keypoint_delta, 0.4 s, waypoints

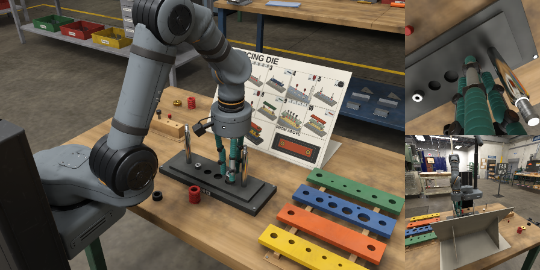R 56 620 804, 0 100 1, 92 0 -40, 26. Base. Camera 686, -2 53 85, 100 3 0

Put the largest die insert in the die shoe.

R498502501507501497495500503 B500500500
